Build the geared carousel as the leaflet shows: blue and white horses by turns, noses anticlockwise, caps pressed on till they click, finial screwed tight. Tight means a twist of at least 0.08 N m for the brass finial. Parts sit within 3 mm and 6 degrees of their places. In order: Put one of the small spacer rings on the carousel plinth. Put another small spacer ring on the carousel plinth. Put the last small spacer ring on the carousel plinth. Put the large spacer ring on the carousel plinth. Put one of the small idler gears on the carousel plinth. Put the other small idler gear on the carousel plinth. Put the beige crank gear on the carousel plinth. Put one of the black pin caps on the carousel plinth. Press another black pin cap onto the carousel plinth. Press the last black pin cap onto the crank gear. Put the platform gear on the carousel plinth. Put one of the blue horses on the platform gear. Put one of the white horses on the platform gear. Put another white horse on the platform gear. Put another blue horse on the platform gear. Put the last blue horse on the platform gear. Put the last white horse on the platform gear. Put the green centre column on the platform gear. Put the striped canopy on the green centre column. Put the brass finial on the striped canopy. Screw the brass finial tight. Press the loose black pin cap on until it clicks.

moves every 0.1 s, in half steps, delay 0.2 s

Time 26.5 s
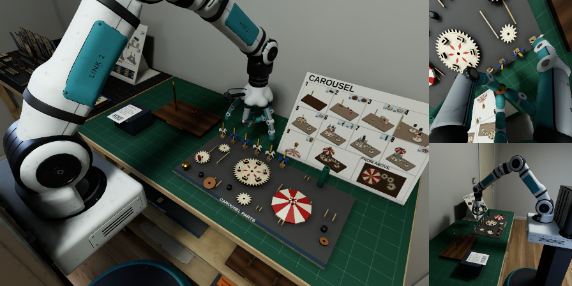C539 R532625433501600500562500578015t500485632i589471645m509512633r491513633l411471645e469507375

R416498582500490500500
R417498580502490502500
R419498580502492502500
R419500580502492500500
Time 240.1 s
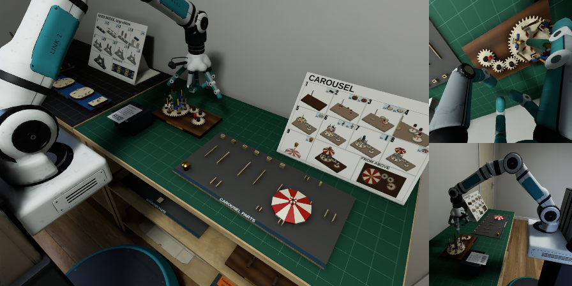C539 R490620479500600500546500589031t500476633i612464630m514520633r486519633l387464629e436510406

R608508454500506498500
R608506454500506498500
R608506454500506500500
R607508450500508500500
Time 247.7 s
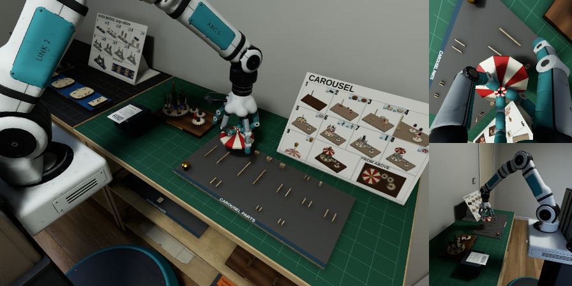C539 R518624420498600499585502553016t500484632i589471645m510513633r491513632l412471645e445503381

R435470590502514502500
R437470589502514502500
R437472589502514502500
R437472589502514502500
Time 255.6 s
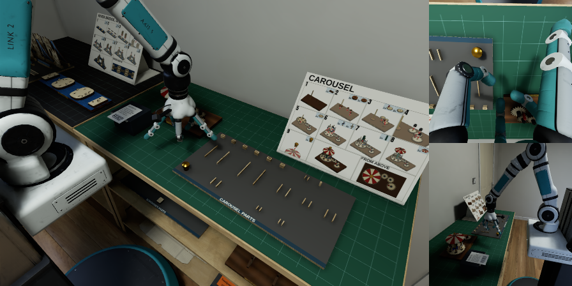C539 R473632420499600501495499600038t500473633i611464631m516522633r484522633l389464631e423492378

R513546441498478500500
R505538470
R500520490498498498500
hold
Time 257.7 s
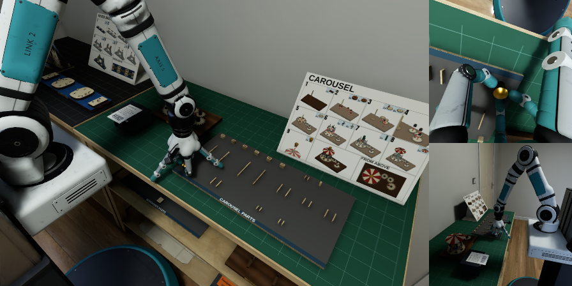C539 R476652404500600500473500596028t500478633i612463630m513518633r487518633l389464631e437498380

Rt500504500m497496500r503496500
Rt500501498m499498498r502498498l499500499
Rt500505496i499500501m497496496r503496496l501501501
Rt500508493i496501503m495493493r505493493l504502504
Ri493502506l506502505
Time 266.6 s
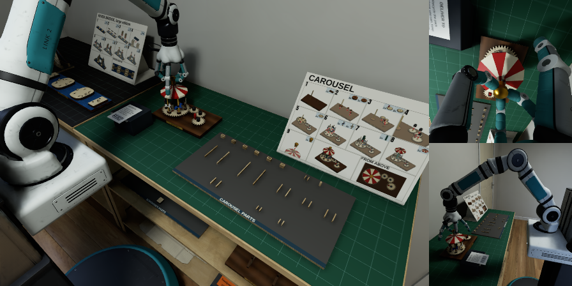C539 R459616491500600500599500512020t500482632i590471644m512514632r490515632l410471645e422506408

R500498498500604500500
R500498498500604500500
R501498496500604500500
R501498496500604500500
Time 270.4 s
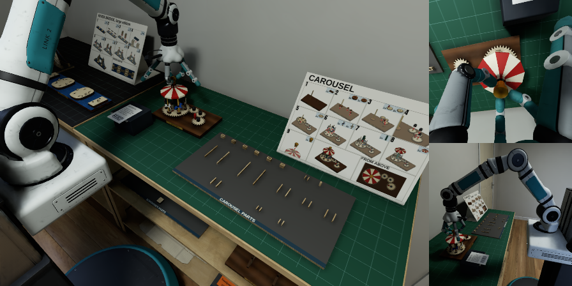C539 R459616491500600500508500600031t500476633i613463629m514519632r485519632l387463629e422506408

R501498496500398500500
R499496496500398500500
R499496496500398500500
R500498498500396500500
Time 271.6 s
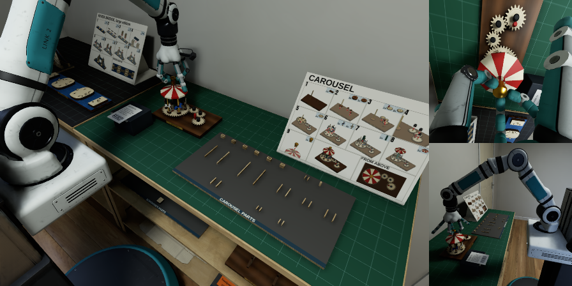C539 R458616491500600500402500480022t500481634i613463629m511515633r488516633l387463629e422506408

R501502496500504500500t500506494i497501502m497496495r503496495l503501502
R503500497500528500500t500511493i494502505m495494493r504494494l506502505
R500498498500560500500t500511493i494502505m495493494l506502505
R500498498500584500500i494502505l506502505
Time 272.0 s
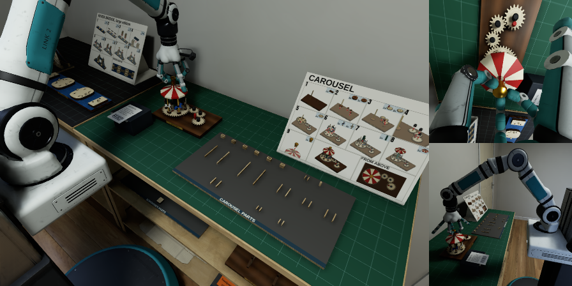C539 R458616491500600500401500484021t500481633i611464631m511514633r489515632l389464631e422506408

R500498498502596500500t500509494i494502505l506502505
R500498498502600500500i494502505r504493495l506502505
R500498498500602500500i494502504l506502504
R500498498500604500500i494502504l506502504
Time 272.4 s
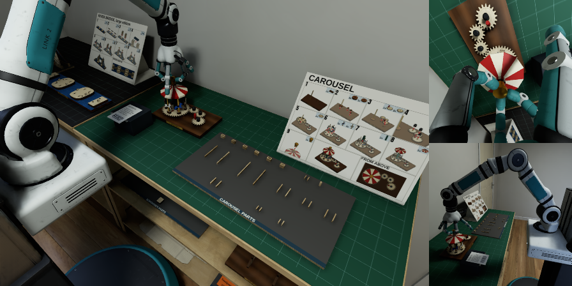C539 R458616491500600500411500546020t500482632i604466636m511514632r489515632l396466637e422506408

R500498498500604500500i493502504l506502504
R502498498500602500500i493502504l506502504
R502498498500602500500i493502504
R503498497500604500500
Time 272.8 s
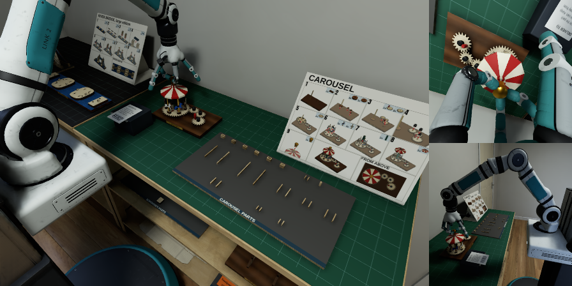C539 R458616491500600500469500595020t500482632i597469641m511514632r489515632l403468641e422506408

R503498497500604500500i496501502m494493494
R503498497502602500500
R503498497502602500500
R503498497500604502500
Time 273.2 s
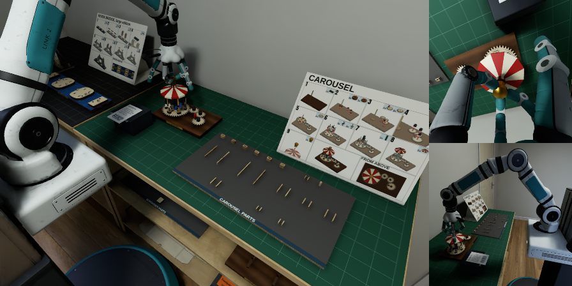C539 R458616491500600500544500590020t500482632i591470644m511514632r489515632l407469644e422506408

R503498497500604502500
R503498497500602500500
R501498496500602500500
R501498496500602500500
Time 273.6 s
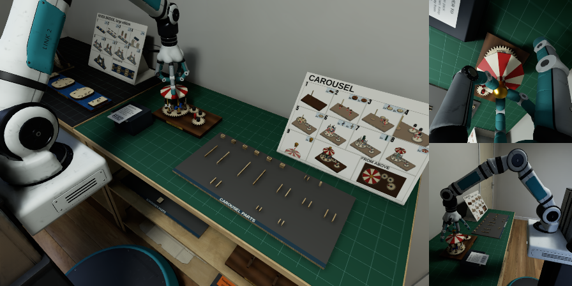C539 R459616491500600500594500534020t500482633i590470645m511514632r489515632l407469644e422506408

R501498494500604500500
R501498494500604500500
R501498494500602500500
R501498494500602500500
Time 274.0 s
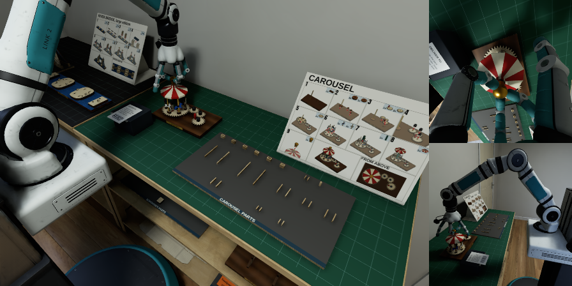C539 R459616491500600500591500459020t500482633i590470645m511514632r489515632l407469644e422506408

R501498496500604500500
R501498496500602500500
R501498496500596500500
R499498496500584500500
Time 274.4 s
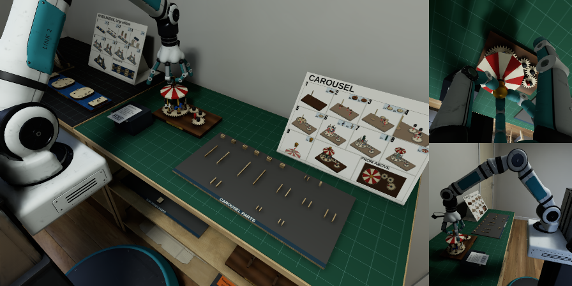C539 R459616491500600500537500407020t500482633i590470645m510515632r489515632l407469644e422506408

R499498496500554500500
R501498496500522500500
hold
hold
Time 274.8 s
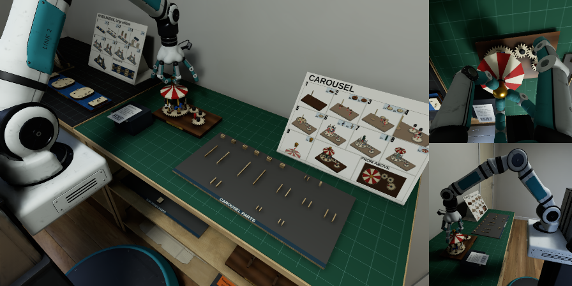C539 R459616491500600500487500401020t500482633i590470645m510514632r489515632l407469644e422506408

Rt500505497m497496497r503496497
Rt500501500m499499500r501499500
Rt500499500m500501500r500501500
Rr500501500
Rt500499499m501501499r499501499
R499498496500494500500
R499498496500468500500t500496500m503503500r497503500
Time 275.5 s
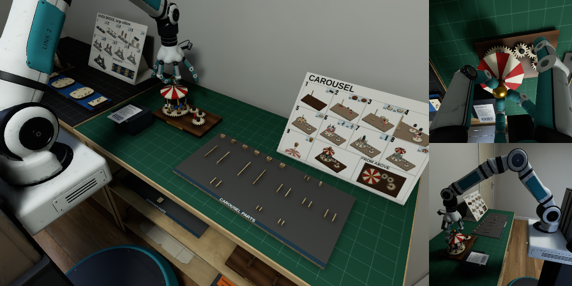C539 R459616491500600500486500401023t500480633i590470645m511516633r488516632l407469644e422506408

R500498498500440500500t500496500r498503500
R500498498500416500500r499502500
R500496498502402500500i507498496r500501500l494498496
R500496498502398500500t500501500i513496492m500501500l489497493
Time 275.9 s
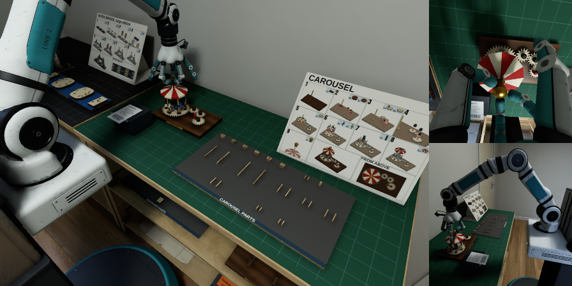C539 R459616491500600500517500402030t500476633i590470645m513518632r486518632l407469644e422506408

R503498497500398500500t500501500i515495490m500501500l486496490
R502498498500398500500i513496491l487496490
R500498498500398500500i510497493
R500498498502396500500i507498494r500501501l494498495
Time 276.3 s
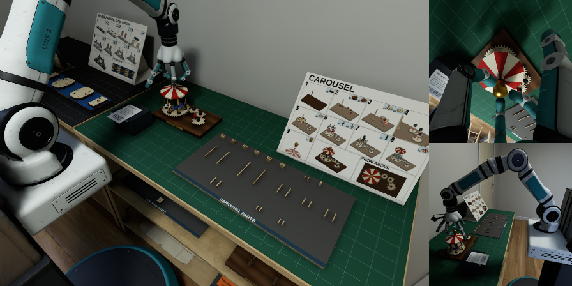C539 R459616491500600500581500441031t500476633i602467637m514519632r486519632l396466637e422506408

R500498498502396500500i505498496l496499497
R501498496500398500500
R500498498500398500500i504499496
R500498498500398500500i503499497l499499499
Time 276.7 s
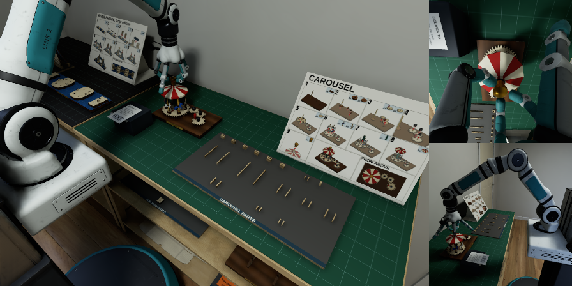C539 R459616491500600500599500514031t500476633i610464632m514519633r486519633l388464630e422506408

R500498498500398500500l498499498
R498498498500396500500
R498498498500396500500l499500499
R499498496500398500500
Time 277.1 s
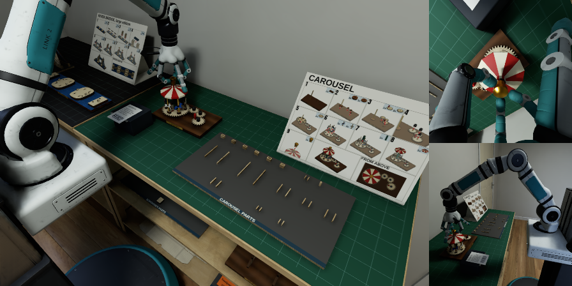C539 R459616491500600500561500579031t500476633i611464630m514519633r486520633l388463630e422506408

R501498496500398500500
R500498498502398500500
R500498498502398500500
R501496496500398500500
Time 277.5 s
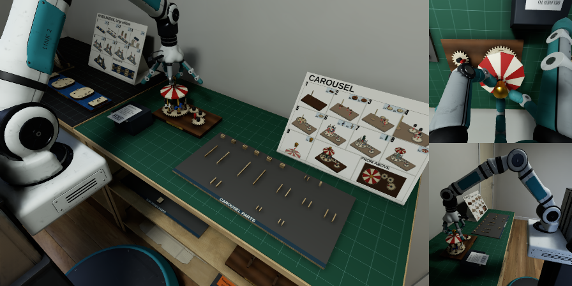C539 R459616491500600500489500599031t500476633i612464630m514519633r486520633l387464629e422506408

R501496496500396498500
R498498498500396500500
R498498498500398500500
R501498496500400500500
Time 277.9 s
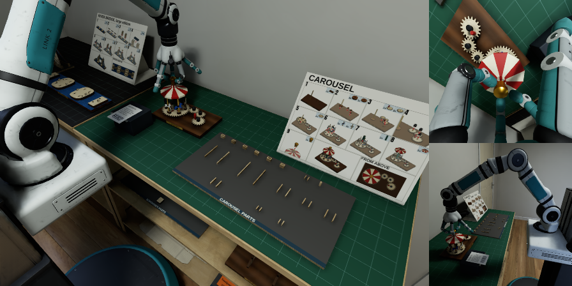C539 R459616491500600500423500563031t500476633i612464630m514519633r486520633l387464629e422506408

R501498496500406500500
R501498496500418500500t500502500i501500499m499499500r501498500
R500498498502448500500t500505500m497496500r503496500
R500498498502480500500t500508500m495493500r505493500
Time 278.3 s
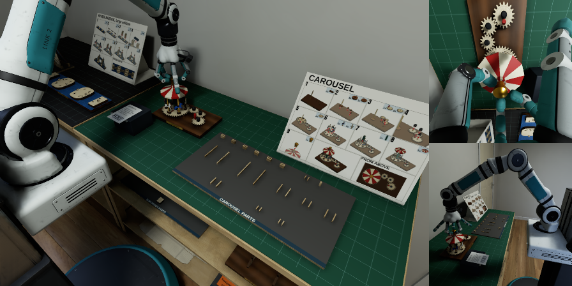C539 R458616491500600500400500497031t500476633i612464630m514519633r486520633l387464629e422506408

R501498496t500508500m494491500
R499498496500502500500t500499500m499498500r500499500
Rt500503497m499498497r502497497l501500501
R501500496500504500500t500507493i499500501m497495494r504494494l505501504
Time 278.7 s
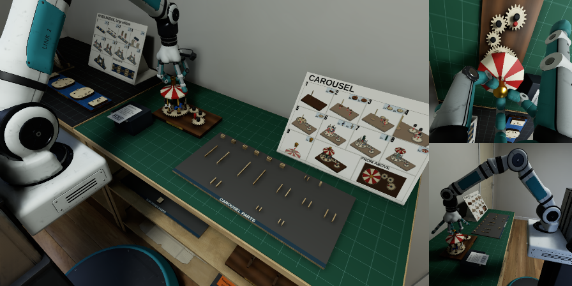C539 R458616491500600500402500481021t500481634i610464632m511515634r489516634l387464629e422506408

R500500498500528500500t500511492i496501504m495493493r506493493l506502505
R500498498500558500500i493502506l506502505
R501496496500582500500i493502506r505493495l506502505
R501496496500596500500i494502505l506502505
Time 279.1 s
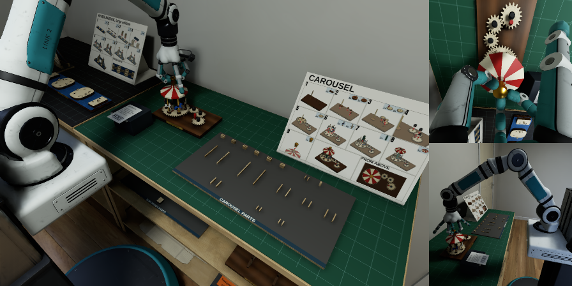C539 R458616491500600500400500496020t500482632i608465634m511515632r489515632l392465633e422506408

R500496498500602500500l506502505
R500496498500604500500t500509494i497501502l506502504
R500496498500604500500l506502504
R500496498500602500500
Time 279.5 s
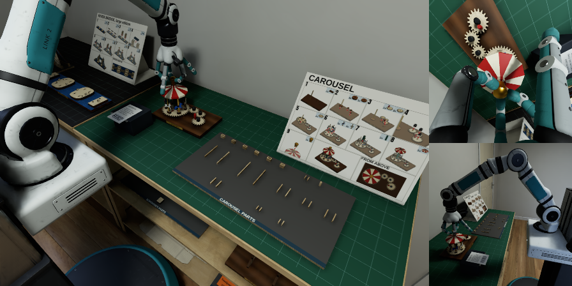C539 R458616491500600500422500562020t500482632i601467639m511515632r489515632l398467638e422506408

R500496498500602500500l505501503
R500496498500604500500
R503496497500604500500
R503498497502602500500
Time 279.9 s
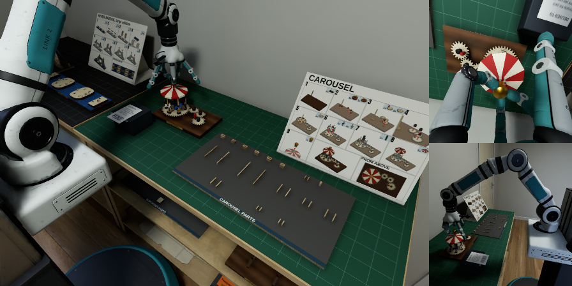C539 R458616491500600500487500599020t500482632i597468642m511515632r489515632l404469642e422506408

R501498496502602500500
R501496496500604500500
R501496496500604500500
R501498496500602500500
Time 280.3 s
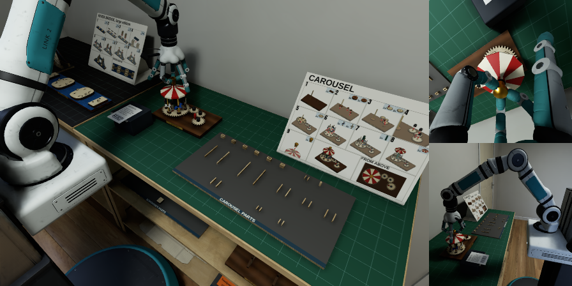C539 R459616491500600500560500580020t500482632i597468642m511515632r490515632l406469643e422506408

R503498497500602500500
R503496497500602500500
R501496496502604500500
R501498496502604500500
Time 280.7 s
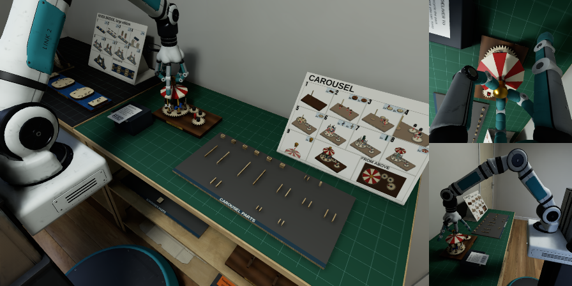C539 R459616491500600500599500516020t500482632i597468642m511515632r490515632l406469643e422506408

R501498496500602500500
R501496496500602500500
R501496496500604500500
R501498496500604500500
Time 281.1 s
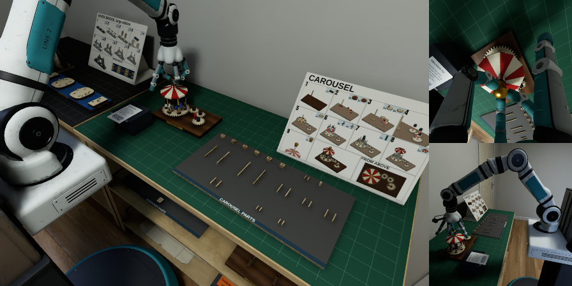C539 R459616491500600500582500442020t500482632i597468642m511515632r490515632l406469643e422506408

R501498496500602500500
R501496496500594500500
R501498496500584500500
R501498496502556500500
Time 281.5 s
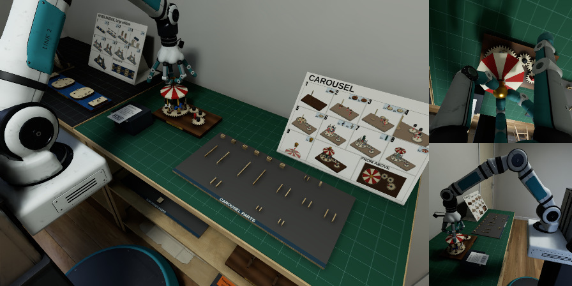C539 R459616491500600500519500402020t500482632i597468642m511515632r490515632l406469643e422506408

hold
R501496496500504500500m494494495r504492494l501501500
hold
hold
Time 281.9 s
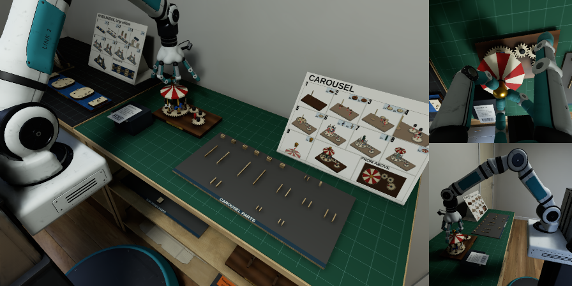C539 R459616491500600500486500401020t500482632i597468642m511515632r489515632l406469643e422506408

R501498496500498500500t500508494m496495496r504494495l502501501
Rt500504497i501500499m498498498r502497498l501500501
Rt500499500i501500500m501500500r501500500l500499500
Rr500501500l499499500
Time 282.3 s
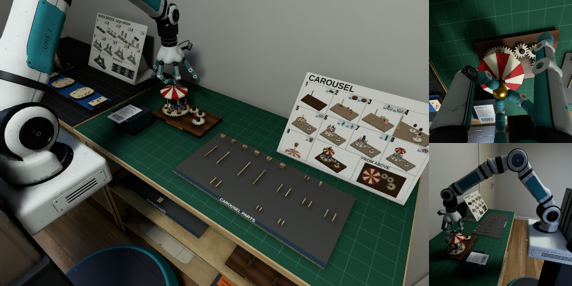C539 R459616491500600500486500401021t500482632i596468642m510515632r489515632l408470644e422506408

Rt500499500i502499499m501501500r500501500
R501498496500494500500r500501500
R501498496500468500500t500498500i501500499m501502500r499502500l499500499
R500498498500438500500t500496499m502503499r497504499
R500498498502416500500t500496499m502503500
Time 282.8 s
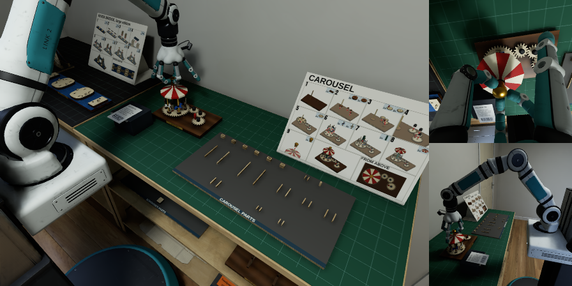C539 R459616491500600500488500401024t500479633i598468642m511516632r488516633l407469644e422506408

R498498498502404500500i505498497r498502500l497499498
R501496496500398500500t500499500i512496491r500501500l489497493
R500498498500398500500t500501500i510496493l487496491
R500498498500398500500i513496490m501500500l487496491
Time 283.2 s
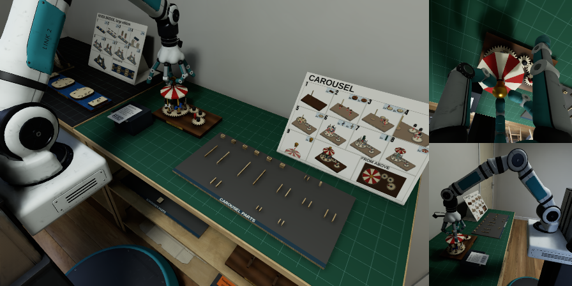C539 R459616491500600500544500410031t500475632i594470644m513519632r485519632l406469643e422506408

R500498498500396500500i509497493l490497492
R500496498500396500500i506498495
R500498498502398500500i504499497l497499497
R500498498502398500500i504499496l497499497
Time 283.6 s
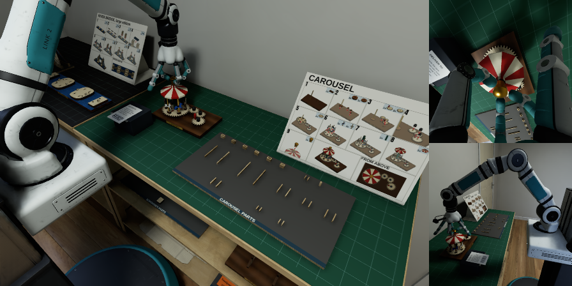C539 R459616491500600500594500467031t500476632i606466636m514519632r486520632l391464632e422506408

R501498496500398500500i505499495
R500498498500398500500
R500498498500398500500i502499498
R500498498500396500500
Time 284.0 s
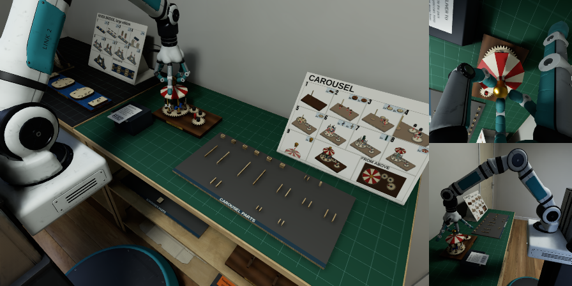C539 R459616491500600500591500541031t500476632i609465633m514519632r486520632l389464631e422506408

R500498498500396500500
R498498498500398500500
R499498496500398500500i504499496
R501498496500398500500
